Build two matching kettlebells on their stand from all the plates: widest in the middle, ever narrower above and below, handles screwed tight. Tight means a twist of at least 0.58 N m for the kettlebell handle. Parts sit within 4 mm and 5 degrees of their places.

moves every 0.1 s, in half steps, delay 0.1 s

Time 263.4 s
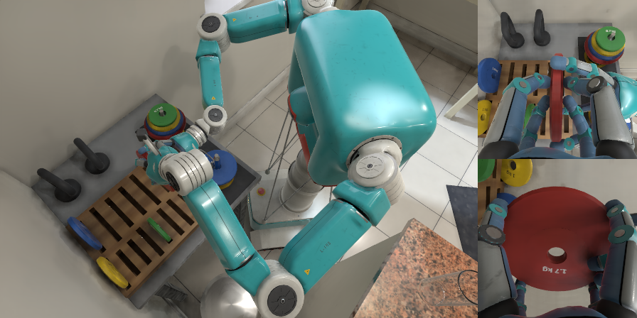C563 R449676333432503427469408524126t500424621i574500622m500574621r424500621e485658442 L451663331446571546509451587026t500519623i519500623m500480623r480500622e522660259

Li502500500m500499500
R503486501i456499505r547499505 Li500500501
Ri456499505m499459505r547499505 L506494499m500501500
Ri456498505m499459505r547498505 L512488496i499500500
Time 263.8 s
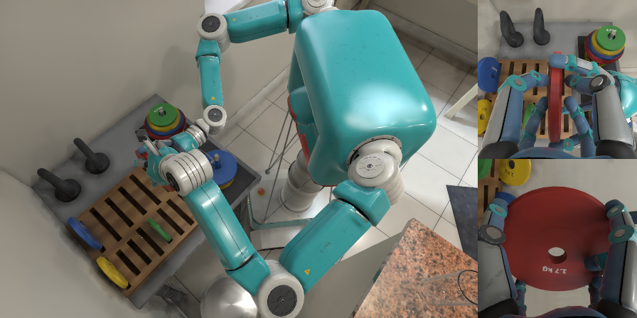C563 R449676333432503427470408524126t500424621i574500622m500574621r424500621e485657442 L451664331446571545509451587031t500522623i523500623m500478623r479500623e522660259

Ri456498505m499459505r547498505 L515480490
Ri456498505m499459505r547498505 L519472485
Ri456498505m499459505r547498505 L523468483
Ri456498505m499459505r547498505 L525468482
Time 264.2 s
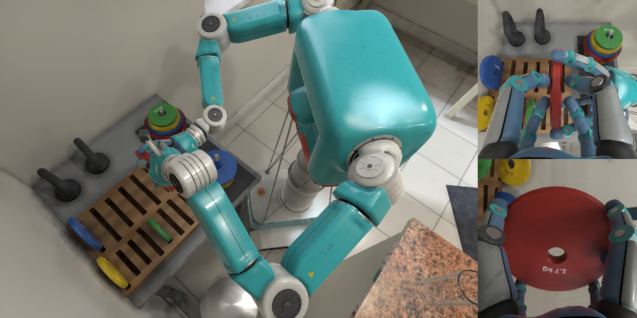C563 R449676333432503427470408524126t500424621i574500622m500574621r424500621e485657442 L454660328446571545508451587030t500522623i522500623m500478623r479500623e523659257

Ri456497505m499459505r547497505 L527466479t500502500i503500500m500498500r497500500
Ri456497505m499459505r547497505 L531462477e513488486
R505490502500500500500i456497505m499459505r547497505 L528464480t500502500i502500500
R506490503504500498500i456497505m498459505r547497505 L520474487
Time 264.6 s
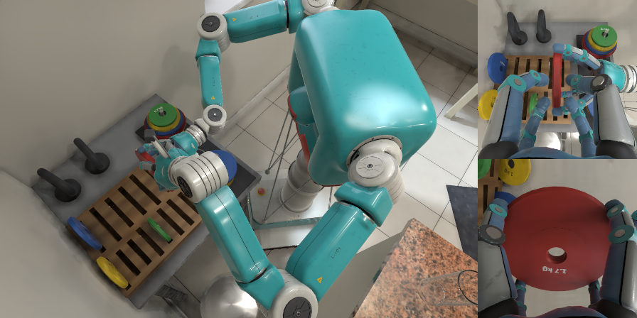C563 R449675333432503427470408524126t500424621i574500622m500574621r424500621e485657442 L459653323446571545508451587033t500523623i524500623m500477623r476500623e526656254

R511490508508500494500i457497505m498460505r548497505 L512482493m500499500
R515488510510500490500t500530506i453500505m500456505 L508490498
R518488513515500485500e492450506
R520488516520500482500
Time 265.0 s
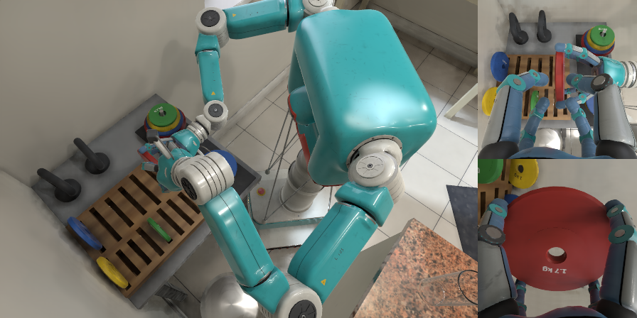C563 R451676334433512427464408518126t500424621i574500622m500574622r424500621e484653443 L461650322446571545508451587035t500524623i524500623m500476623r476500623e527654253

R523488517522500481500
R526490518523500479500
R526490518523500479500e502430499 L502498499
R526488518521500480500 L494504494499498503500
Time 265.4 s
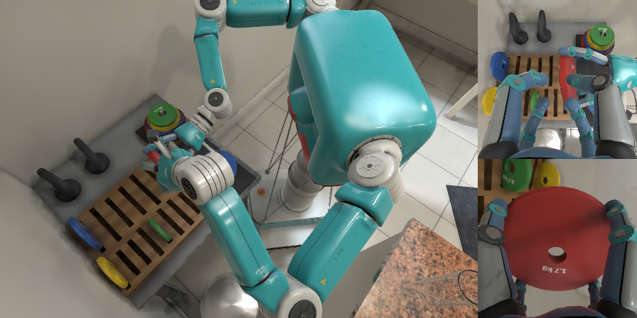C563 R456677338436535431450414503126t500424621i574500622m500574622r424500621e483641444 L461650322446571545508451587035t500524623i524500623m500476623r476500623e527654253

R526488518521500480500 L482514487500498504500
R526492520523500479500 L469526480501496506500
R526490518524500481500 L458536473499494507500
R527492517523500479500 L453538468499494507500
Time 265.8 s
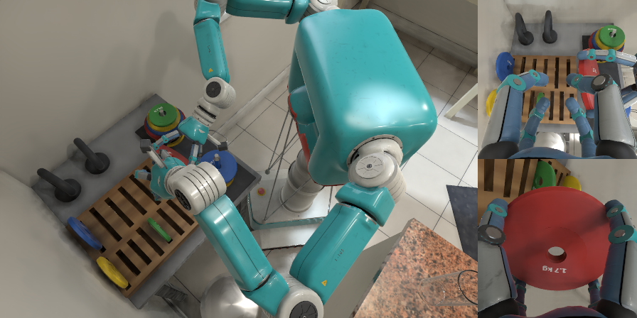C563 R460678342444556439437424488126t500424621i574500622m500574622r424500621e484628443 L455655318443569544508451587035t500524623i524500623m500476623r476500623e528657252

R527492517523500479500e514446488 L453540466500494509500
R527494517523500479500 L453540466500492509500
R529496516522500481500 L453542466500492509500
R529498516523502479500 L451542467500494509500
